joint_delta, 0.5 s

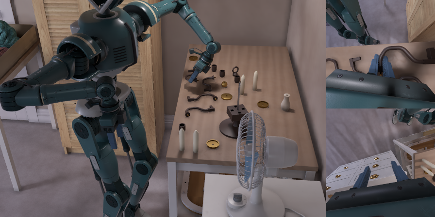R joints 77 95 -73 131 -88 88 -161, 316 -376 1071, 9 2 -100, -29 96 -1, 60. L joints 58 89 -97 101 106 -75 8, 208 434 879, -44 -31 -84, -15 95 -27, 13. Torso joints 483. Base. Camera 1048 -1286 1940, -43 72 -54, 87 49 -3

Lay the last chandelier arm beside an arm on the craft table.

R500500500500500500500500 L479475488473497531491495 B500500500
